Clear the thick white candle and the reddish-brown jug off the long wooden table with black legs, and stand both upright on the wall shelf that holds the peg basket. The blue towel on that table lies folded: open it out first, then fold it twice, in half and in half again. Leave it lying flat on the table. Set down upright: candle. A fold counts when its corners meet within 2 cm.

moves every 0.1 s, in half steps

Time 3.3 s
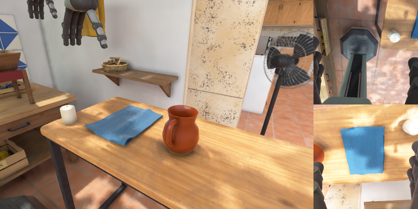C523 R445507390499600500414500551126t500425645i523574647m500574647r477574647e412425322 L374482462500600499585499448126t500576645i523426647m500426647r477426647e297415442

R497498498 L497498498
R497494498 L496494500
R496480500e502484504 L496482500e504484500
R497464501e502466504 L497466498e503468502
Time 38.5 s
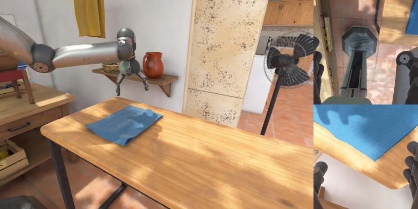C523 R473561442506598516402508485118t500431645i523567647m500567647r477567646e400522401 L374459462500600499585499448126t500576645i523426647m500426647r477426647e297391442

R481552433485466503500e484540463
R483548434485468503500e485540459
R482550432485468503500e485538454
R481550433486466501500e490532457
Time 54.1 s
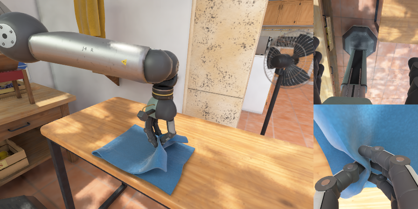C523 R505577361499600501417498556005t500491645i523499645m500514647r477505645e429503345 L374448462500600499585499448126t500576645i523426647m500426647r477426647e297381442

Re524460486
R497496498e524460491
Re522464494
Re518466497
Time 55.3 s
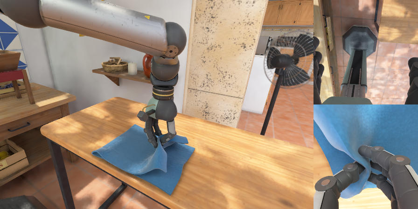C523 R505577362498600501417498556005t500491645i523499645m500514647r477505645e439485342 L374448462500600499585499448126t500576645i523426647m500426647r477426647e297381442

hold
Re507484508
R494496499
hold
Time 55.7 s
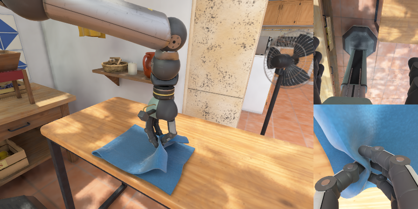C523 R506576361498600501417498556005t500491645i523499645m500514647r477505645e440482342 L374448462500600499585499448126t500576645i523426647m500426647r477426647e297381442

hold
hold
hold
hold
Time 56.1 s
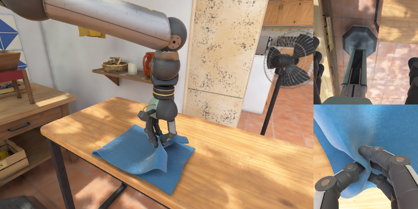C523 R506576361498600501417498556005t500491645i523499645m500514647r477505645e440482342 L374448462500600499585499448126t500576645i523426647m500426647r477426647e297381442

R490496501
R475486511
R457476522
R446472526
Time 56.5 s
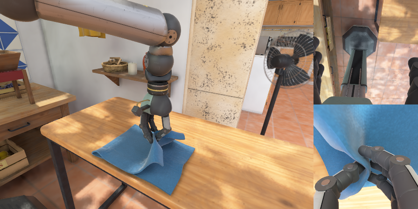C523 R500574365498600501417498556005t500491645i523499645m500514647r477505645e438482335 L375448462500600499585499448126t500576645i523426647m500426647r477426647e297381442

R437464533499500497500
R429456542e495466449
R422450547500498500500e504444461
R419446548e506442473
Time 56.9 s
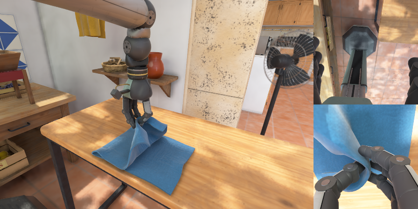C523 R484565373499600500416499555005t500491645i523499645m500514647r477504645e437475323 L374448462500600499585499448126t500576645i523426647m500426647r477426647e297381442

R420448551e506450485
R417452551e506462494
R414462552500498500500e505480503
R414472552e506494513
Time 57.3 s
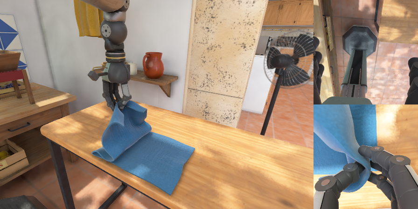C523 R466556384500600500416500554005t500491645i523499645m500514647r477504645e438466320 L374448462500600499585499448126t500576645i523426647m500426647r477426647e297381442

R415484555e509500521
R412496556e509508528
R412510556500498500500e509516536
R413520554e512516544
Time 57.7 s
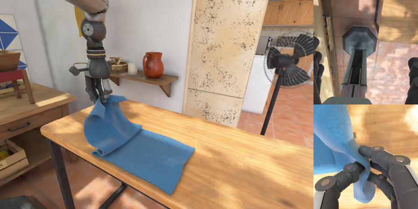C523 R448557396500600500415500553005t500491645i523499645m500514647r477504645e440467325 L374448462500600499585499448126t500576645i523426647m500426647r477426647e297381442

R416530553e512518551
R420538551e511520557
R421546549500498500500e510520563
R425550546e507522564
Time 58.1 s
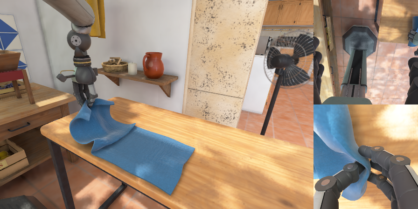C523 R431566406500600500415500553005t500491645i523499645m500514647r477504645e442471337 L374448462500600499585499448126t500576645i523426647m500426647r477426647e297381442

R426556545e501532565
R426560545
R435556541501498498500
R443550534
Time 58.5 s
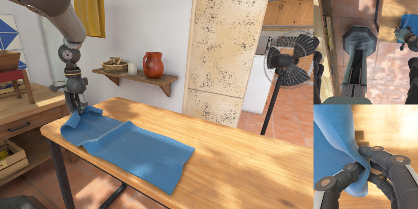C523 R416579416500600500415500552005t500491645i523499645m500514647r477504645e441480351 L374448462500600499585499448126t500576645i523426647m500426647r477426647e297381442

R449544528
R450544527
R463530520t500517491i500497498m500490496r500495498
R484510507t500502496i500509500m500499498r500506500
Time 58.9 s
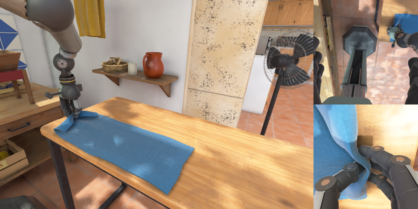C523 R408586421500600500415500552005t500491645i523500645m500514647r477505645e438487360 L374448462500600499585499448126t500576645i523426647m500426647r477426647e297381442

R497500501t500488499i500520501m500507499r500515501
R498498499t500484500i500518501m500509500r500516501
Rt500482501i500519501m500510501r500517501
Rt500489501i500511501m500506501r500509501
